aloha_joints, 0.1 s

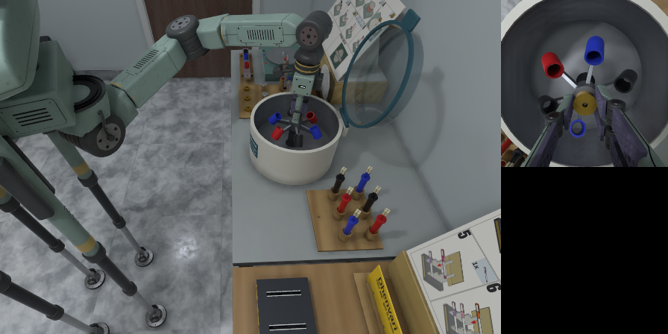R joints -38 102 77 86 77 104 167, 763 -58 172, -3 0 -100, 62 79 -2, 27. Torso joints 608. Base. Camera 373 -624 732, 25 59 -77, 92 -38 1
[-0.669, 1.778, 1.347, 1.508, 1.352, 1.820, 2.916, 0.23, 0.608, 0.000, 0.000, 0.000]

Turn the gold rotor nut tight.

[-0.669, 1.778, 1.346, 1.508, 1.353, 1.821, 2.924, 0.15, 0.608, 0.000, 0.000, 0.000]
